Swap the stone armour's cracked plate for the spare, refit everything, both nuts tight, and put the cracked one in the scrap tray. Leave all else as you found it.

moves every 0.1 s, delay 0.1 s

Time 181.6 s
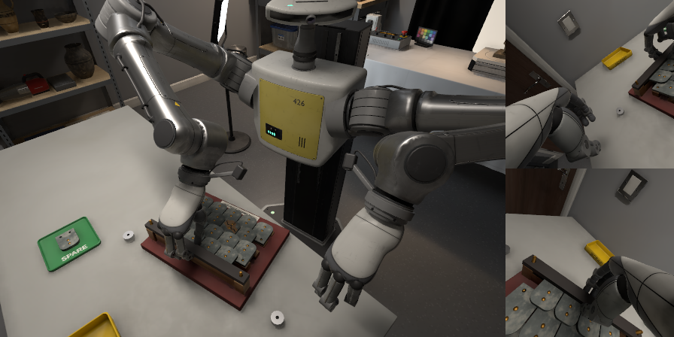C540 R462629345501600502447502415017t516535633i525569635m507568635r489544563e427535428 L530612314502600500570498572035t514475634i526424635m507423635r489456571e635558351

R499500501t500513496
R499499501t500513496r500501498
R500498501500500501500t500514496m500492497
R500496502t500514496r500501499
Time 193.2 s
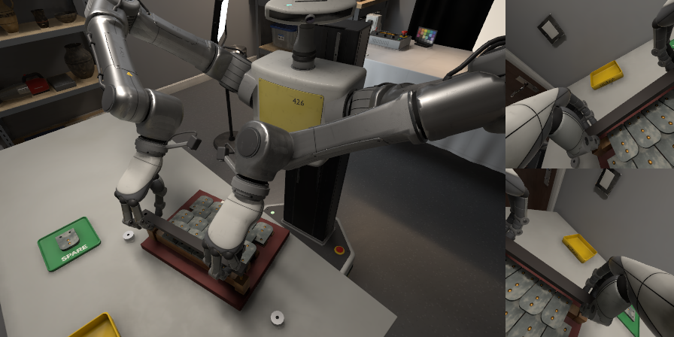C540 R438620356500600502447502415017t516535634i526568635m507568635r489546560e413533448 L482619329501600501552499585017t516467634i526434635m507434635r489454560e578536335

R482502473t501515496e501511483 L483501475t500484495
R481507471t501515495 L482507473t500484495
R477516467t501515495 L478518468t500484495
R479525471t501515495 L481527471t500484495e477519489
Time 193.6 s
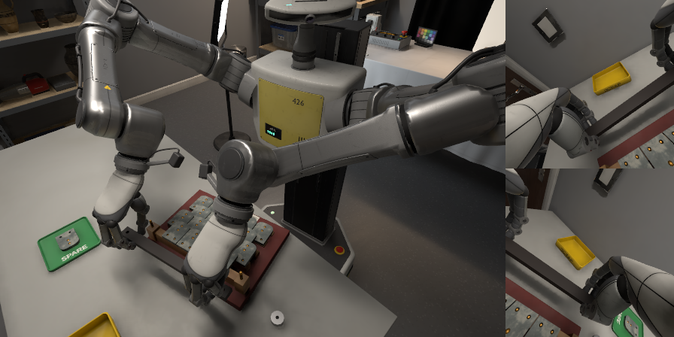C540 R430623343500600503447502415017t516534634i526568635m506568635r489546560e412540440 L474623317501600501552498585017t516467634i526434635m507434635r489454560e571540332

R488528484t501515495 L489529483t500484495e483518491
R496527496t500515495 L497526495t500484495e490517492
R501525501t500515495 L501525500t500484495e492518491
R501522501t500515495 L501521500t500484495e493515492
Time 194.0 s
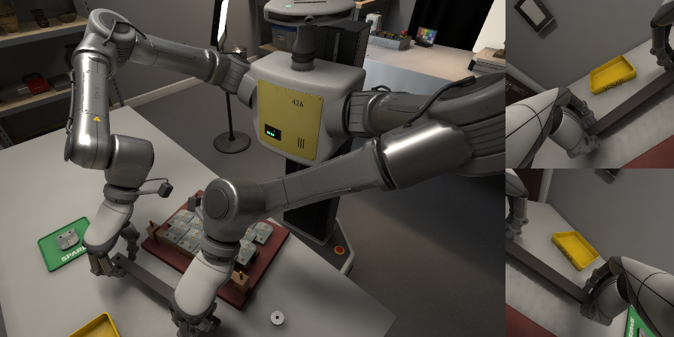C540 R427635338500600502447502415017t516534634i526568635m506568635r489546560e412547435 L471635312501600501552499585017t516467634i526434635m507434635r489454560e566547329

R500515500t500515495 L501514499t500484495
R500508500t500515496 L500508500t500484495
R500505502t500515496 L500504501t500484495
R501504502t500515496 L500504502t500484495
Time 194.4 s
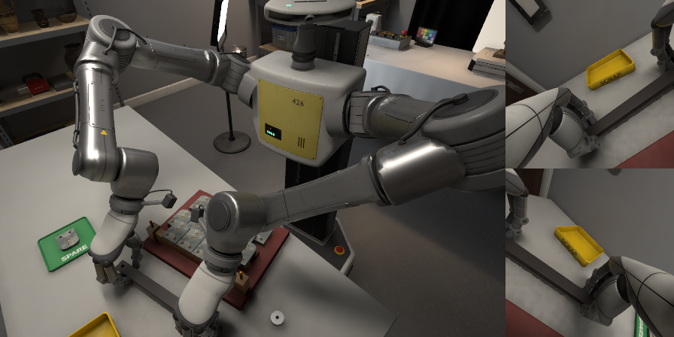C540 R427640337500600502447501415017t516534634i526568635m506568635r489546560e412549433 L471640311501600501552499585017t516467634i526434635m507434635r489454560e565550327

R501505502t500515495 L501504502t500484495
R500505501t500515495 L501505501t500484495
R500505501t500515495 L500504501t500484495
R500503501t500515495 L500503501t500484495
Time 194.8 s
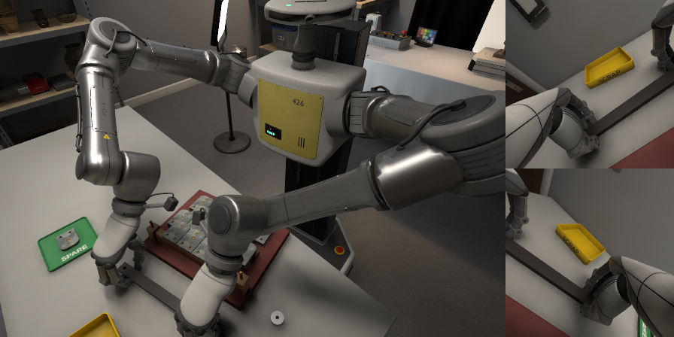C540 R427642337500600502447501415017t516534634i526567635m506568635r489546560e412550432 L471642311500600501552499585017t516467634i526434635m507434635r489454560e565551326

Rt500515495 Lt500484495
Rt500515496 Lt500484495
Rt500515496 Lt500484495i498508498
Rt500515496 Lt500484495
Rt500508498i499496499m500497499 L500502501t500492498i499504499m500504499
Rt500500499i500499500m500499500 Lt500499500i501500500m500501500
Rt500499500i500501500m500501500 Lt500501500i501499500m500499500
